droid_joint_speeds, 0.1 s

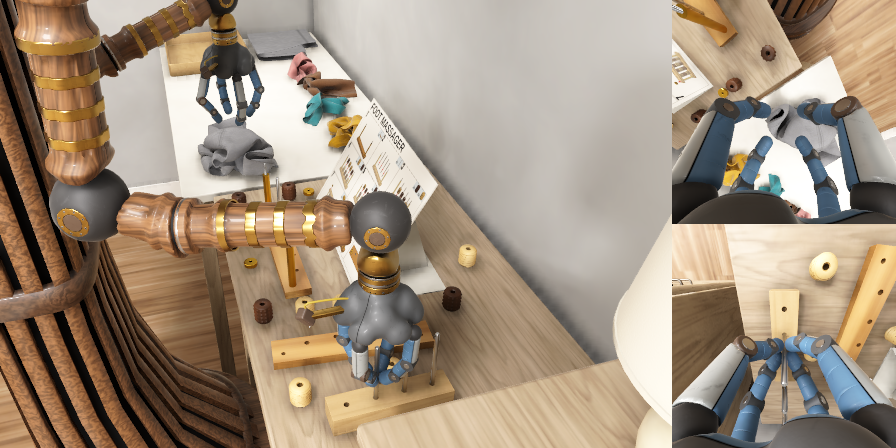R joints 22 -12 4 109 1 -97 -70, 408 -405 105, 0 0 -100, 71 70 0, 10, tips 0 -14 179, 16 0 179, 0 16 179, -15 0 179. L joints -10 -27 32 131 15 -108 -3, 307 406 214, 0 0 -100, -98 -21 0, 59, tips 0 39 179, 39 0 179, 0 -39 179, -39 0 179. Torso joints 627. Base. Camera 176 -1028 836, 22 80 -56, 96 -27 -2

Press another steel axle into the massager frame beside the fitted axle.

[0.00, 0.00, 0.00, -0.01, 0.00, 0.01, 0.00, 1.00, 0.000, 0.016, 0.000, -0.019, 0.000, 0.001, 0.000, -0.017, 0.001, 0.017, 0.000, 0.001, 0.00, 0.01, 0.00, -0.01, 0.00, 0.00, 0.00, 0.70, 0.000, 0.000, 0.000, 0.000, 0.000, 0.000, 0.000, 0.000, 0.000, 0.000, 0.000, 0.000, 0.000, 0.000, 0.000, 0.00]
